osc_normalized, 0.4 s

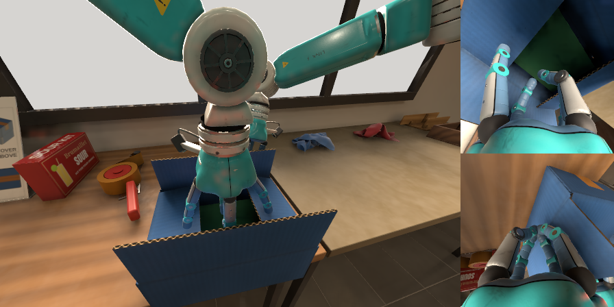R 459 -144 118, -27 28 -92, -78 50 38, 0, tips 0 -5 123, 5 0 123, 0 5 123, -5 0 123. L 327 -64 134, 0 0 -100, 100 -9 0, 7, tips 0 10 123, 62 0 128, 0 -10 123, -74 0 123. Base. Head -16 30. Camera 163 -25 346, 83 -24 -50, -27 -96 0

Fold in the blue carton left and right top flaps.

[0.000, 0.000, 0.000, 0.000, 0.000, 0.000, 1.00, 0.000, 0.000, 0.000, 0.000, 0.000, 0.000, 0.000, 0.000, 0.000, 0.000, 0.000, 0.000, 0.002, 0.010, -0.126, 0.000, 0.000, 0.000, 0.89, 0.000, 0.000, 0.000, 0.000, 0.000, 0.000, 0.000, 0.000, 0.000, -0.004, 0.000, -0.008, 0.000, 0.000, 0.000, 0.000, 0.000]
